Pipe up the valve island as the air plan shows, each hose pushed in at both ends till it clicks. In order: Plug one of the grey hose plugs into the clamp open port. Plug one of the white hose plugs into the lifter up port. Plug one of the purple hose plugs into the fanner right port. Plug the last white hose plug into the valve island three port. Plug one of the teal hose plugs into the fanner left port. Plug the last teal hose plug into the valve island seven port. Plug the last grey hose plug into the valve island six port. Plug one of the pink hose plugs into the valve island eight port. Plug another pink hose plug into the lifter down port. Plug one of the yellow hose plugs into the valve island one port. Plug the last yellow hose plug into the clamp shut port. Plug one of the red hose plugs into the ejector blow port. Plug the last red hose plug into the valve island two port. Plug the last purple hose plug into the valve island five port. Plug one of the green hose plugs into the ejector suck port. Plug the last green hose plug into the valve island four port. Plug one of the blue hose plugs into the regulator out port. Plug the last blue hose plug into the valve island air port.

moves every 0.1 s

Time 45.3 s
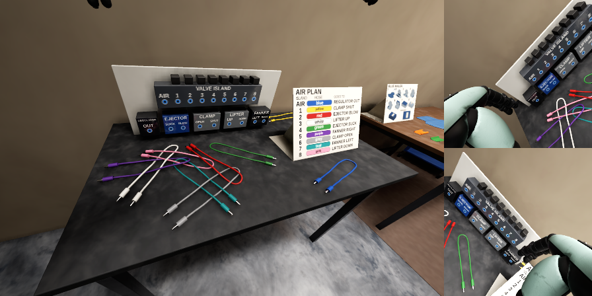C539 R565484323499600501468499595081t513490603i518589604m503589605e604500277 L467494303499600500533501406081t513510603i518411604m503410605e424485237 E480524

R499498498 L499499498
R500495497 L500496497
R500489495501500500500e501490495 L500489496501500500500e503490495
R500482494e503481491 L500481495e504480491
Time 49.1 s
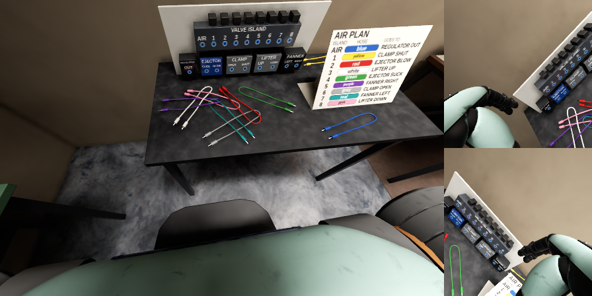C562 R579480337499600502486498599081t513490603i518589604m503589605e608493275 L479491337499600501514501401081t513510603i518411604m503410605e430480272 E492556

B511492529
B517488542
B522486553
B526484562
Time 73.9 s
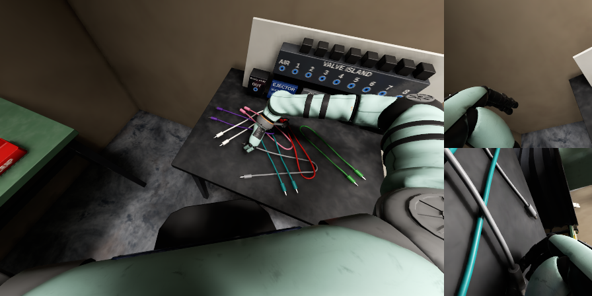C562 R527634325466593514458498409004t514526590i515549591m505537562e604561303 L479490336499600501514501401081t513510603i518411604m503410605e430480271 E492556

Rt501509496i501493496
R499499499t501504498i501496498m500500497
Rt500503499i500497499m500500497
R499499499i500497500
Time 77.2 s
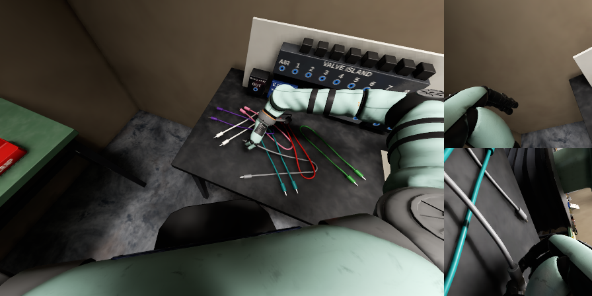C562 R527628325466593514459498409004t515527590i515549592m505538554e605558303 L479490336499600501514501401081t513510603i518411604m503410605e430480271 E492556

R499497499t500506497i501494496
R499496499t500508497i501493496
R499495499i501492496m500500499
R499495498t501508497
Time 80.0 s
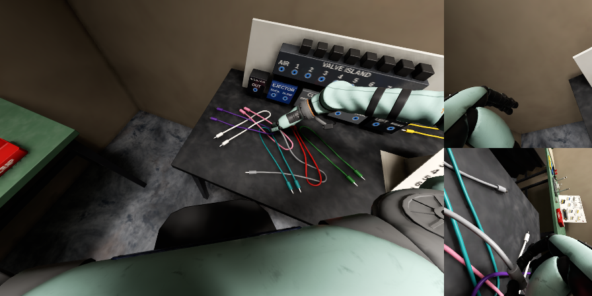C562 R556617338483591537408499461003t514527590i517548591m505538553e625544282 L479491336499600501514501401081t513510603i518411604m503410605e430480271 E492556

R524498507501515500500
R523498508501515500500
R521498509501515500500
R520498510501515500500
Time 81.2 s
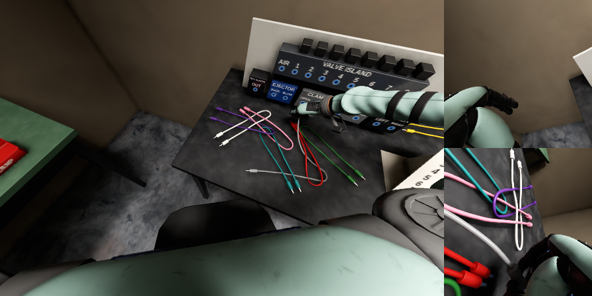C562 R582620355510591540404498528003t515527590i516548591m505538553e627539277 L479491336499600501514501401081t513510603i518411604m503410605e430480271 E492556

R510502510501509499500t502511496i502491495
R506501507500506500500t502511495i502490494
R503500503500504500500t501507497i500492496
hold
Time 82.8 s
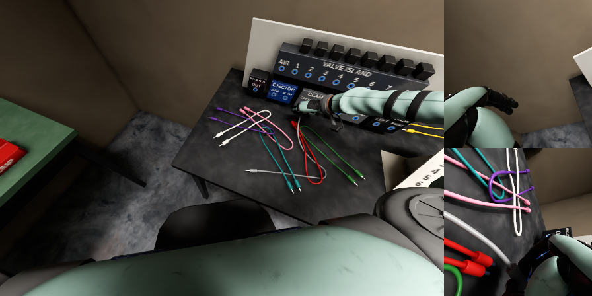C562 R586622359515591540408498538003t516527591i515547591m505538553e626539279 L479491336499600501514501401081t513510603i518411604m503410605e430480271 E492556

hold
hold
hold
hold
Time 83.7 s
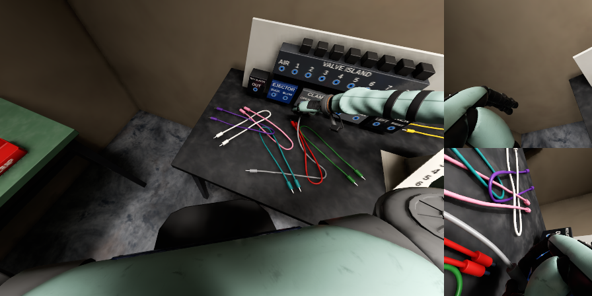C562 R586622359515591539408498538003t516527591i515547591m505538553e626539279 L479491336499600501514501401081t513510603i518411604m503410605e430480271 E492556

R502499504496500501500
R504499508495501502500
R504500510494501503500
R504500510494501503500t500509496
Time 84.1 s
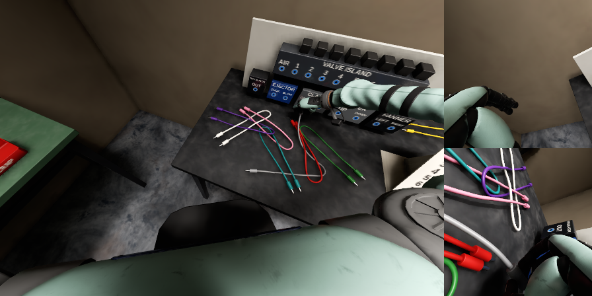C562 R588623363511594531408498539003t516527591i515547591m505538553e625542282 L479491336499600501514501401081t513510603i518411604m503410605e430480271 E492556

R504499509494501503500t501511495i502491495
R503499507495501502500t501513494i502490494
R501499504497501501500t501513493i502488492
R500498502t500509495i500493496
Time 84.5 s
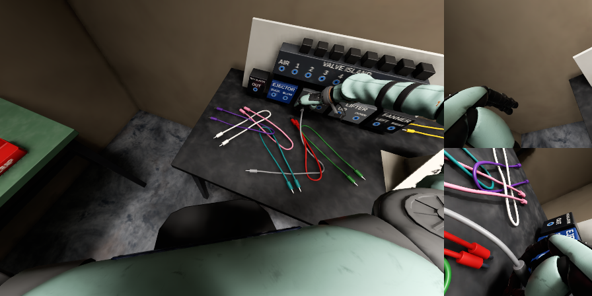C562 R589623365509597524409498541000t516533589i517542589m505538552e623545285 L479491336499600501514501401081t513510603i518411604m503410605e430480271 E492556

Ri500493497
Rt500509496
Rt500510495i500492495
Rt501511495i501491495
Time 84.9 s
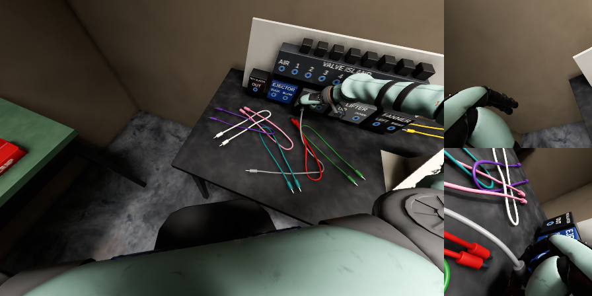C562 R589623366509596525409498541000t515534590i517541590m505538552e623545285 L479491336499600501514501401081t513510603i518411604m503410605e430480271 E492556

hold
Rt501511494i501490494
Rt501512493i502490493
hold
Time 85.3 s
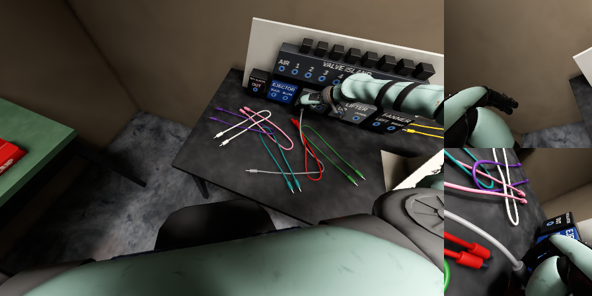C562 R589623366509596525409498541000t515533590i517541591m505538552e623545285 L479491336499600501514501401081t513510603i518411604m503410605e430480271 E492556

Rt501513493
hold
Ri502489492
hold
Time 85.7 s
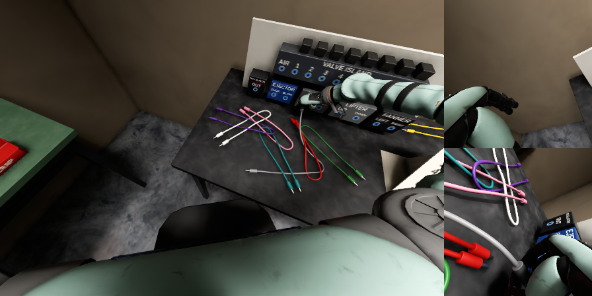C562 R589623366509596525409498541000t515534591i516541592m505538552e623545285 L479491336499600501514501401081t513510603i518411604m503410605e430480271 E492556

hold
hold
hold
Rt501511494i502492494m500500501
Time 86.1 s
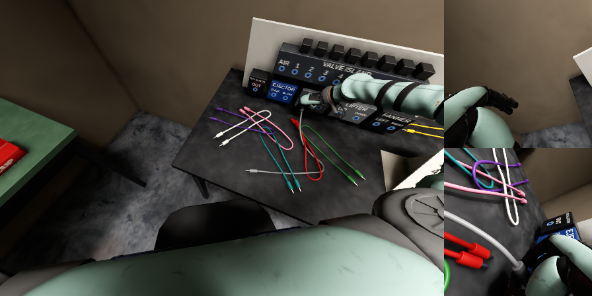C562 R589623366509596525409498541000t515534591i516541592m505538552e623545285 L479491336499600501514501401081t513510603i518411604m503410605e430480271 E492556

hold
hold
Rm500500502
hold
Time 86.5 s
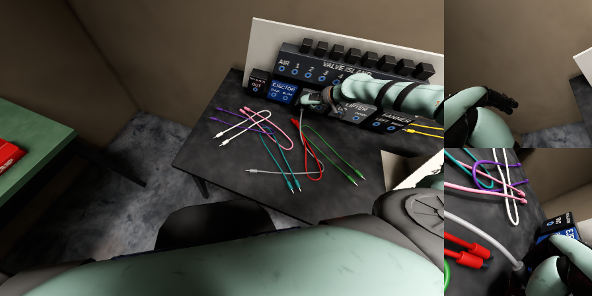C562 R589623366509596525409498541000t515534591i516542592m505538553e623545285 L479491336499600501514501401081t513510603i518411604m503410605e430480271 E492556

hold
Rt501510494m500499501
hold
hold
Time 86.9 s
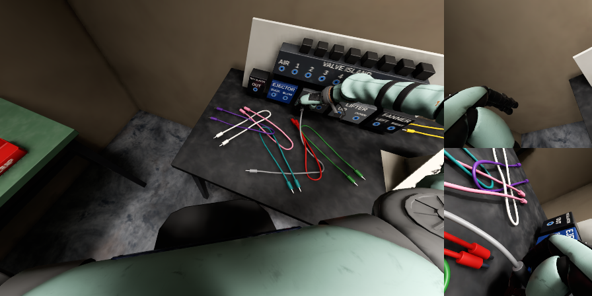C562 R589623366509596525409498541000t515534591i516542592m506538553e623545285 L479491336499600501514501401081t513510603i518411604m503410605e430480271 E492556

hold
hold
hold
hold
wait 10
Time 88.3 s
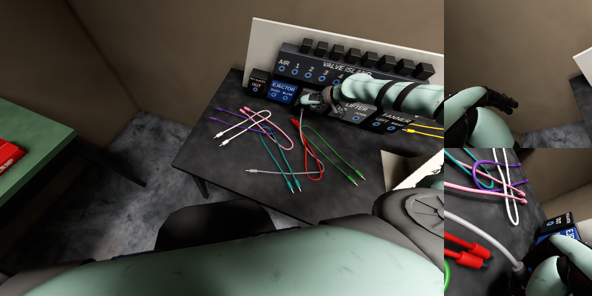C562 R589623366509596525409498541000t515534591i516542592m506538553e623545285 L479491336499600501514501401081t513510603i518411604m503410605e430480271 E492556

hold
hold
hold
hold
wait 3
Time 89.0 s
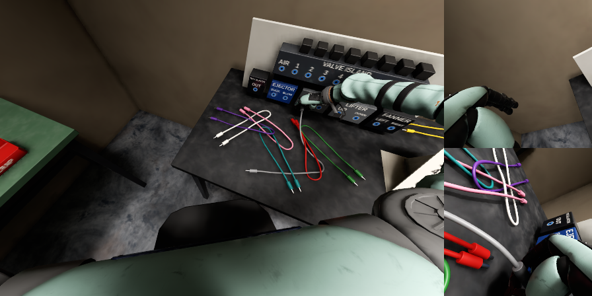C562 R589623366509596525409498541000t515534591i516542592m506538553e623545285 L479491336499600501514501401081t513510603i518411604m503410605e430480271 E492556

hold
hold
hold
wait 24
Rt501509495i502493495
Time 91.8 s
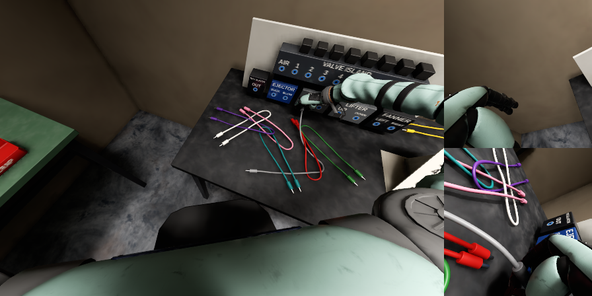C562 R589623366509596525409498541000t515534591i516542592m506538553e623545285 L479491336499600501514501401081t513510603i518411604m503410605e430480271 E492556

Rt501507496i501494496
hold
hold
Ri499495496
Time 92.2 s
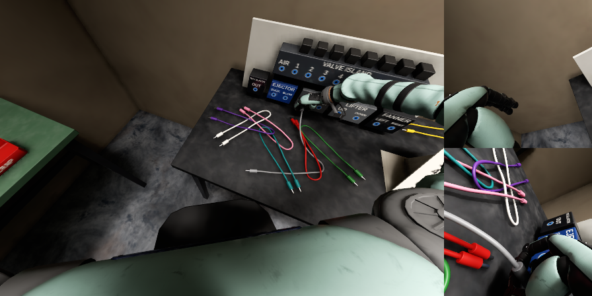C562 R589623366509596525409498541000t515534591i519541592m505538553e623545285 L479491336499600501514501401081t513510603i518411604m503410605e430480271 E492556

hold
Ri498496497
hold
hold
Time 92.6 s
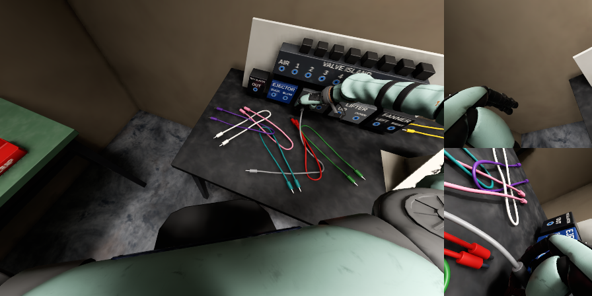C562 R589623366509596525409498541000t515534591i517542592m505538553e623545285 L479491336499600501514501401081t513510603i518411604m503410605e430480271 E492556

Ri501494496
hold
hold
hold
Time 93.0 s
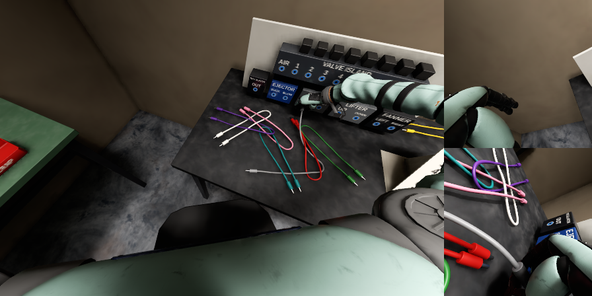C562 R589623366509596525409498541000t515534591i516542592m505538553e623545285 L479491336499600501514501401081t513510603i518411604m503410605e430480271 E492556

hold
hold
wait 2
R500499500501501499500
R500500501502502499500
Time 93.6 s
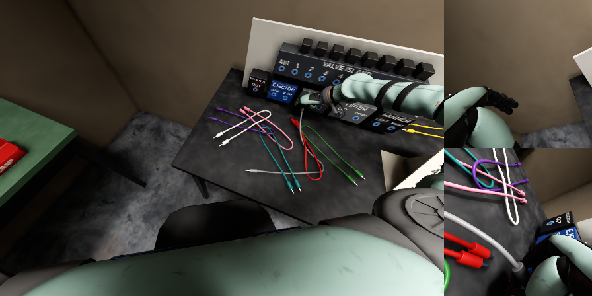C562 R589623366509596525409498541000t515534591i516542592m505538553e623545285 L479491336499600501514501401081t513510603i518411604m503410605e430480271 E492556

R500501501502502499500
R500501501502503499500
R500500501503503499500
R500500501
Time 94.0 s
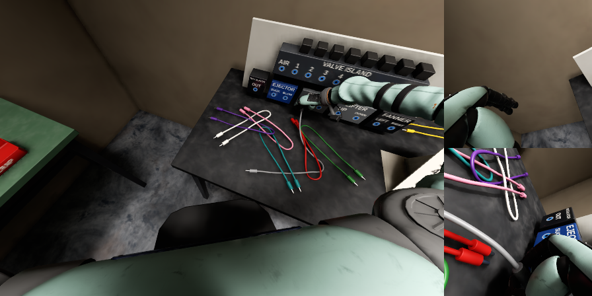C562 R590625367512595528411498545000t515534591i516542592m505538553e623545285 L479491336499600501514501401081t513510603i518411604m503410605e430480271 E492556

R499500500501501499500
hold
hold
hold
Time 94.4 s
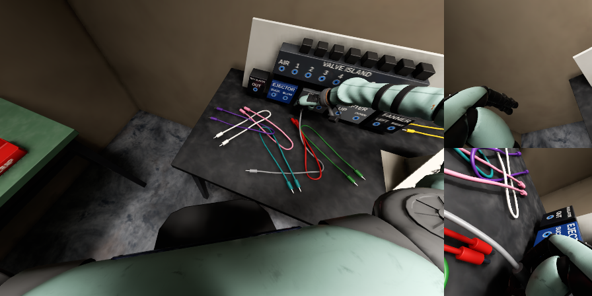C562 R590625367513595529411499545000t515534591i516542592m505538553e623545285 L479491336499600501514501401081t513510603i518411604m503410605e430480271 E492556

hold
hold
R499497499
hold
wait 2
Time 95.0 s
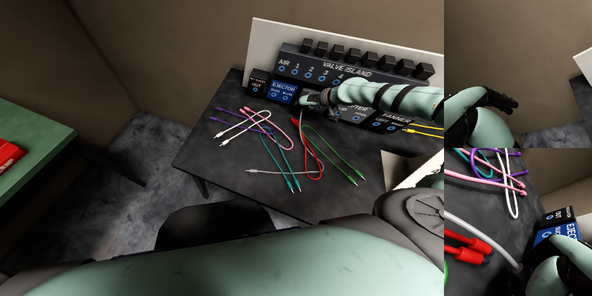C562 R590625367513595529411499545000t515534591i516542592m505538553e623545285 L479491336499600501514501401081t513510603i518411604m503410605e430480271 E492556

hold
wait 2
R500498500
R500498501
hold
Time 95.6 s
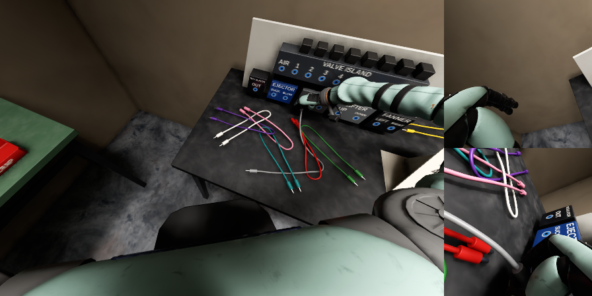C562 R590625368513595529411499545000t515534591i516542592m505538553e623545286 L479491336499600501514501401081t513510603i518411604m503410605e430480271 E492556

R500498500
R500498501
hold
R500498500
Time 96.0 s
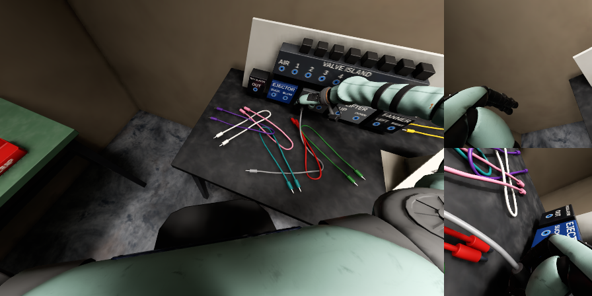C562 R590625369513595529411499545000t515534591i516542592m505538553e622546286 L479491336499600501514501401081t513510603i518411604m503410605e430480271 E492556

hold
R500498500
R500498501
R500498501
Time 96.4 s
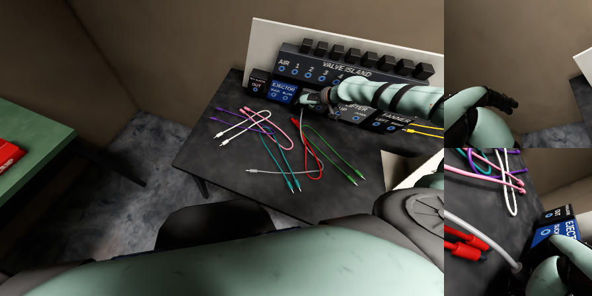C562 R591625369513595529411498545000t515534591i516542592m505537553e622546286 L479491336499600501514501401081t513510603i518411604m503410605e430480271 E492556

R500498501t501509495i502493495
R500498502t501511494i502491494
R500498501t500508496i501494496
R500498500t501509495i502493495
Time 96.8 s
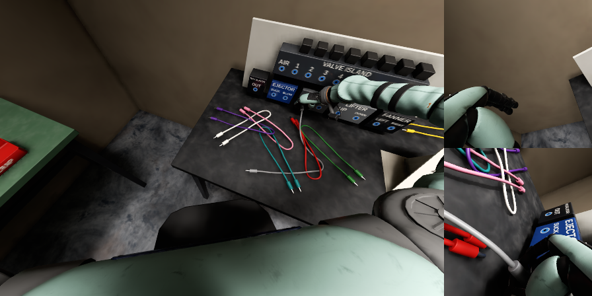C562 R591625370513595529411499545000t515535591i518542592m505537553e622547286 L479491336499600501514501401081t513510603i518411604m503410605e430480271 E492556

R500498500t501507495i501494495
R500498501t501506496i500495496
Rt501509495i502492495
R500497500t501512493i502490493
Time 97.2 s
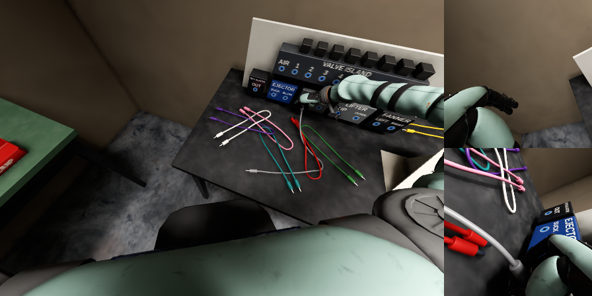C562 R591625370513595529411498545000t515534591i516542592m505537553e622547287 L479491336499600501514501401081t513510603i518411604m503410605e430480271 E492556

R500497501t501511493
Ri502491493
R499498500t501512492i502490492
Rt502514491i503488491
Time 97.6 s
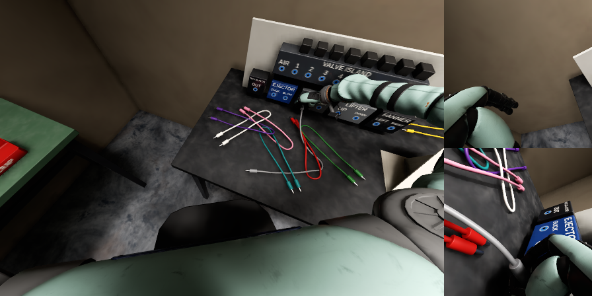C562 R592625371513595529411498545000t515535591i516542591m505537553e622547287 L479491336499600501514501401081t513510603i518411604m503410605e430480271 E492556

Rt502516489i503486489
hold
Rt502514490i503488490
R499497499t501505495i501497495m500499502
R499496499t500494499i499509499m500499506
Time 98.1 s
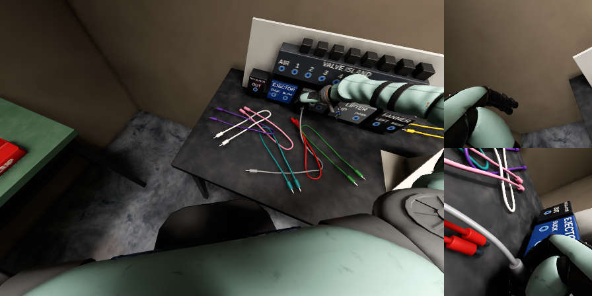C562 R591625371513595529411498545000t515534590i516543591m506537554e622547287 L479491336499600501514501401081t513510603i518411604m503410605e430480271 E492556

R499495499t499488500i498514500m500499508
R499494497501499500500t498488500i498513501m500500508
R498495495502498499500t499491500i499508501m500501506
R497496493503498498500t500496500i500503501
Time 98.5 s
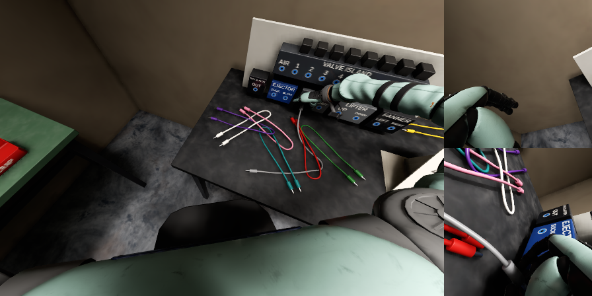C562 R591623370514594531410498544012t514521590i514556591m506537562e622546286 L479491336499600501514501401081t513510603i518411604m503410605e430480271 E492556

R497496493504498498500t500499500m500500501
R497496493505497498500t500501500
R497496494504497498500i500499500
R498497495503498499500t500501500
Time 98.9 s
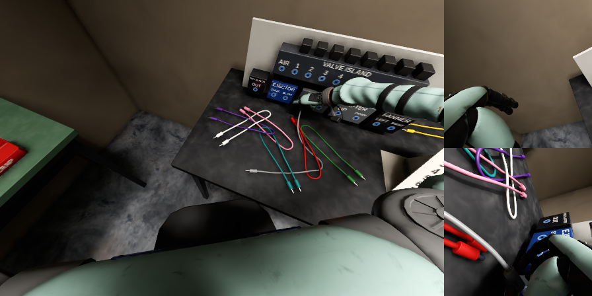C562 R590622368515591538408498540012t514522591i515556592m506536563e624544283 L479491336499600501514501401081t513510603i518411604m503410605e430480271 E492556

R498498497
hold
hold
R499499498
R499501498500500499500
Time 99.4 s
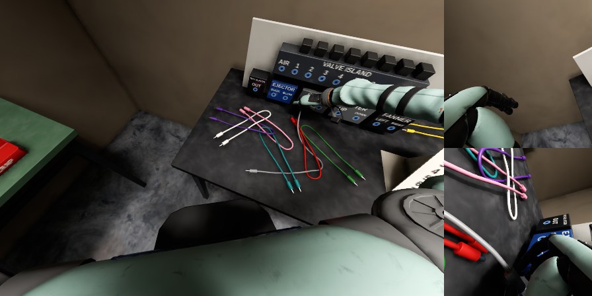C562 R590623368515591539408498540012t514522590i515556592m506536563e624544283 L479491336499600501514501401081t513510603i518411604m503410605e430480271 E492556

R499502499
R498501500
R499500499
hold
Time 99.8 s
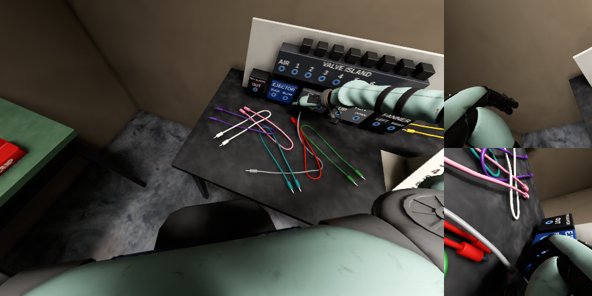C562 R590624368515591539408499540012t514522590i515556592m506536563e624545283 L479491336499600501514501401081t513510603i518411604m503410605e430480271 E492556

R499498499
hold
Rt500502500i500497500
Rt500505500i500495500
Ri500495500
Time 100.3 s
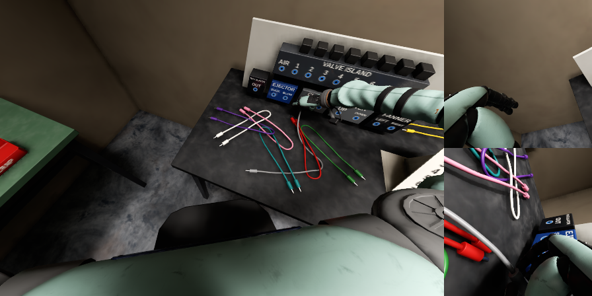C562 R590624368515591539408499540007t514525591i515553592m506536563e624545283 L479491336499600501514501401081t513510603i518411604m503410605e430480271 E492556

Ri501495500
Ri501495500
Rt500497500i500499500
Rt500502498i500497497m500500499
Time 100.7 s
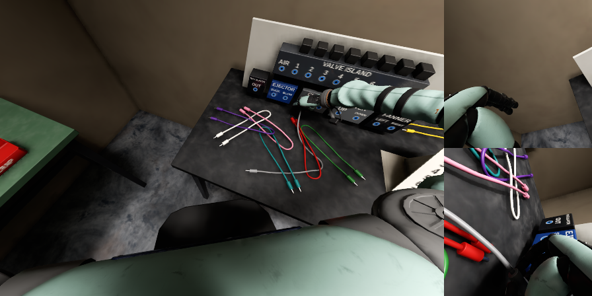C562 R590624368515591539408499540006t514525591i515550592m506536563e624545283 L479491336499600501514501401081t513510603i518411604m503410605e430480271 E492556

Rt501507496i501493495m500500497
Rt501510495i502491494
Ri502492496m500500497
Rt501509497i502491496m500500497
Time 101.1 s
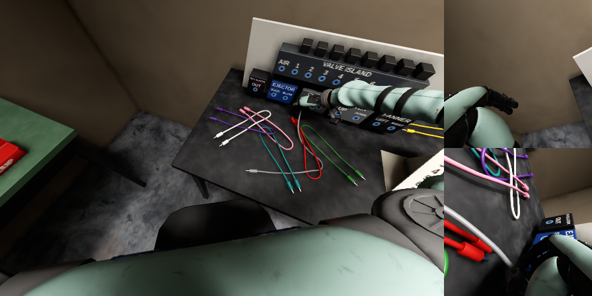C562 R590624368515591539408499540002t514527589i516548590m506536560e624545283 L479491336499600501514501401081t513510603i518411604m503410605e430480271 E492556

hold
Rm500500497
Rt501509496i500490495
hold
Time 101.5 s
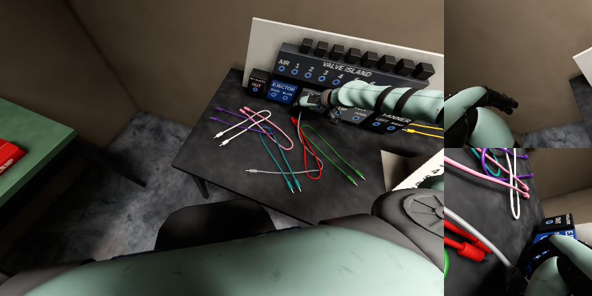C562 R590624368515591539408499540002t514527590i516548591m506537556e624545283 L479491336499600501514501401081t513510603i518411604m503410605e429480271 E492556

Rm500500498
R499496499
R499495499e499496502
R498494500m500501498
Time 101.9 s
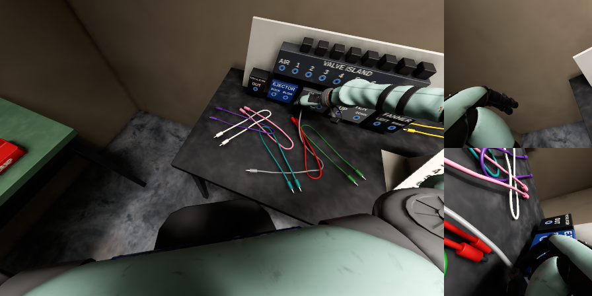C562 R590622367515591539408499540002t514527590i515548591m506537554e624543283 L479490336499600501514501401081t513510603i518411604m503410605e430479270 E492556

R498494500
hold
hold
R499497499
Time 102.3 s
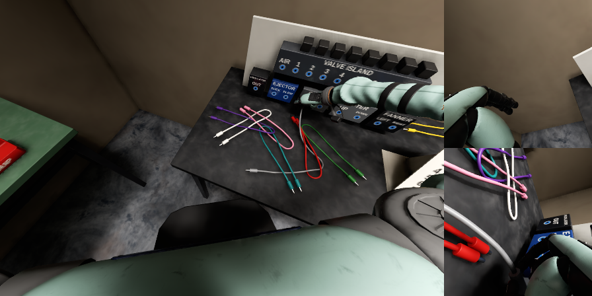C562 R590621368515591539408499540003t515527590i515548591m506538553e624542283 L479490336499600501514501401081t513510603i518411604m503410605e430479270 E492556

hold
hold
hold
hold
R500498500
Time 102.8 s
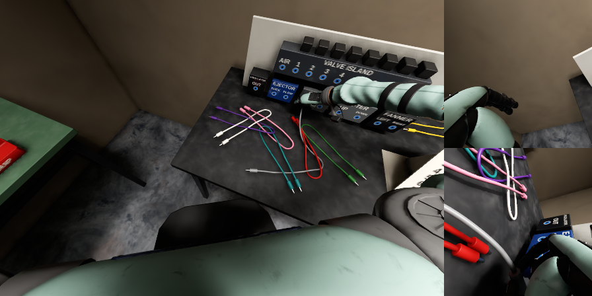C562 R590621368515591539408499540003t515527590i515548591m506538553e624542283 L479490336499600501514501401081t513510603i518411604m503410605e430479270 E492556

hold
R500498501
R500498502
R500498502
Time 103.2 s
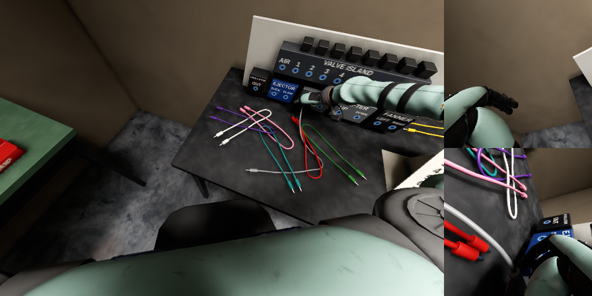C562 R590621368515591539408499540003t515527590i516548591m506538553e624543284 L479490336499600501514501401081t513510603i518411604m503410605e430479271 E492556

R501498502
hold
R500498502
hold
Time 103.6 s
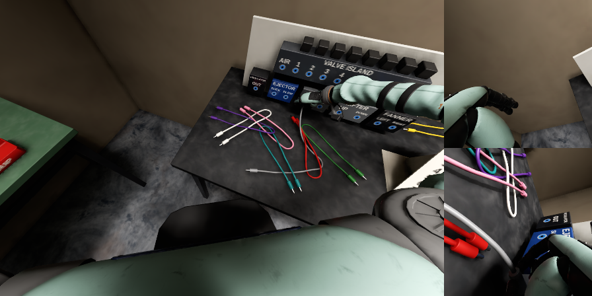C562 R591622369515591539408499540003t515527590i516548591m506538553e624544284 L479490336499600501514501401081t513510603i518411604m503410605e430479271 E492556

R500497502
hold
R501498503
hold
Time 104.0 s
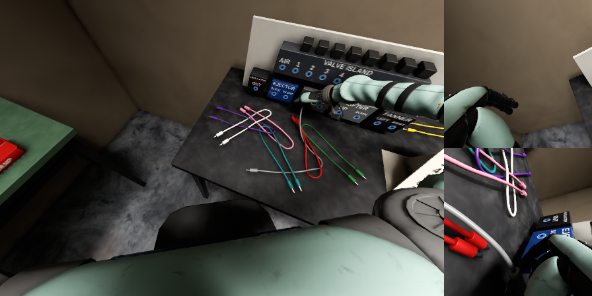C562 R591622370515591539408499539003t516527590i516548591m506538553e623544285 L479490336499600501514501401081t513510603i518411604m503410605e430479271 E492556

R501498503
R502498504
R502497504
R502497504
